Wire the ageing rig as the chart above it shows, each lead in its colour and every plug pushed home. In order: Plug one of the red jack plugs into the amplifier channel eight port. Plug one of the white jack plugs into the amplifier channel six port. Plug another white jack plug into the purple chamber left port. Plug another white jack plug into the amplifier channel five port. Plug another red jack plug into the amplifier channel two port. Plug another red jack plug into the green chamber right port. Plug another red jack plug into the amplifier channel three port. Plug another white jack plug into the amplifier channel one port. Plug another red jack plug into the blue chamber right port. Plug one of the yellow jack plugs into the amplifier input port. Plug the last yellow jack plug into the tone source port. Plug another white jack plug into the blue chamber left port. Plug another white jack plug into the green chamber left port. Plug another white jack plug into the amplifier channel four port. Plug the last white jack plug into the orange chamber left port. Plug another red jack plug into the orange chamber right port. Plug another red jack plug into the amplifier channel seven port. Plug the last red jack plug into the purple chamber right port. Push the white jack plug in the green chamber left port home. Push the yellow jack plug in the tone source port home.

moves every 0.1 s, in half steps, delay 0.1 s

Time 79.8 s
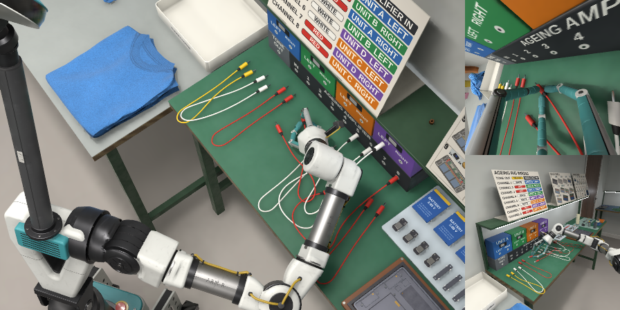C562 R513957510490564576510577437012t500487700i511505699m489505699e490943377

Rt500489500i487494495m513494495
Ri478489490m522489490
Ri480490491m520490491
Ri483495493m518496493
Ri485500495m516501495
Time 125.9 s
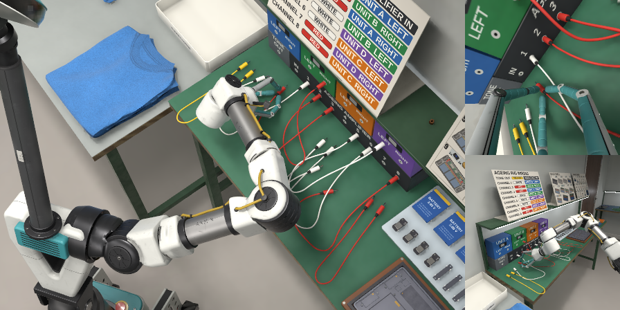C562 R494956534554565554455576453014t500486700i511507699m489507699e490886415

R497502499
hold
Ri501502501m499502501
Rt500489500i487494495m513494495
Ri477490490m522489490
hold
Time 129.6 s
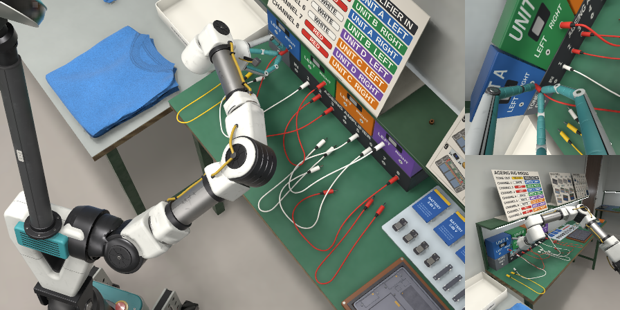C562 R497930549566564539445577466012t500475700i507499697m494500696e477870436

R505494503
hold
hold
R508496506
R513494508
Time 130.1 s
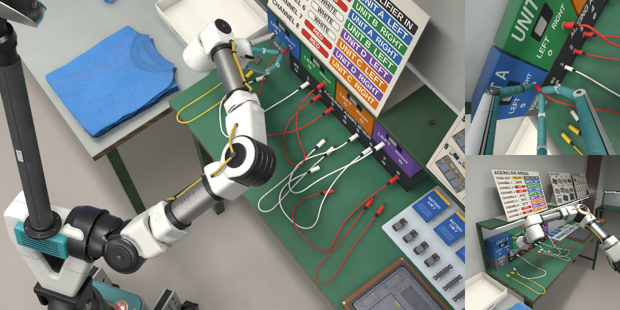C562 R498930549566564539446577466013t500475700i507500697m494501697e477870436

R517492513
R517490513
R520490515
R521492512
R518494509i483492493m516491493
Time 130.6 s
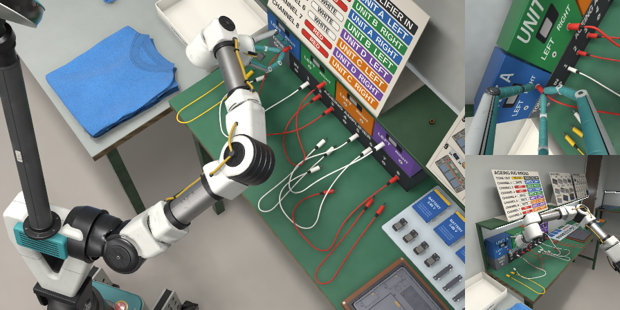C562 R500929551566565539445576466016t500475700i508505698m494507697e477870437

R512496504m516490493
R501502497i482490493m516488493
R493506492i482489493
R491504492i483491493m516490493
R494500494i484495494m517494493
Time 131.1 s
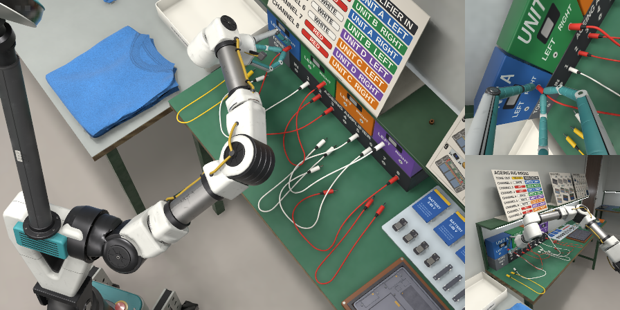C562 R500929551565565539445576466014t500475700i507504698m493505697e477870437

hold
hold
Rt500503500i503504502m495504503
R495494497t500509500
R484480489t500504499i498501500m501501501
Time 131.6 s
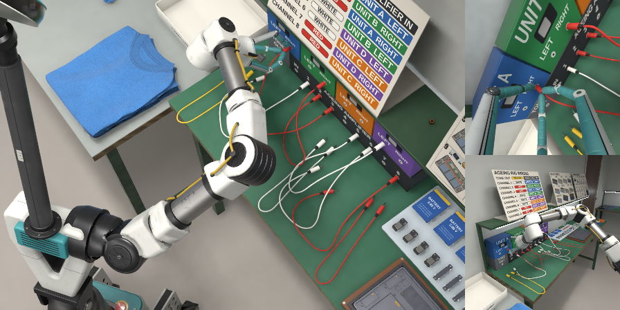C562 R500930551566564540446577466013t500475700i506501697m493503697e477870436

R464468480500498500500t500514495i481490492m519490492e501496489
R433470470500492500500t500526489i464480481m537479481
R410488463500484500500t500499502i508505503m494503502
R394516461500478500500t500496504i509509503
R390538461500476500500t500496504
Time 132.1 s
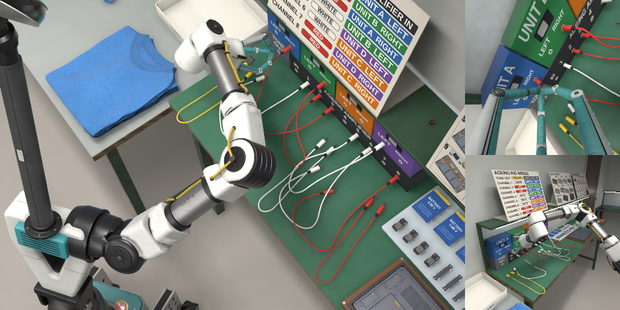C562 R490926547564564543447577464000t500490696i503498697m495500697e477868433

R393554464498476501500e510510492
R398560466498476501500t500501500e511514501
R422570473498480501500m500501500
R449574481501484502500
R468568487499490503500
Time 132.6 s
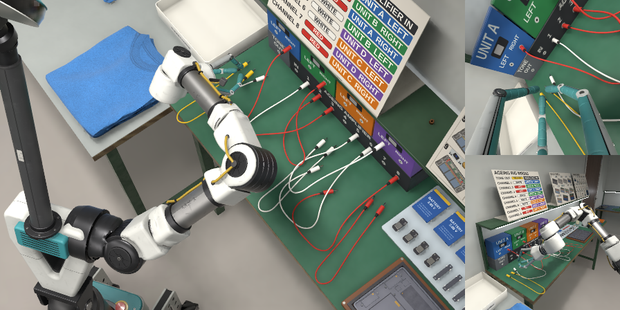C562 R467937540555564553455577455014t500486700i512507699m488506700e478868431

R480552492
R487528494500498500500
R492512496
hold
hold
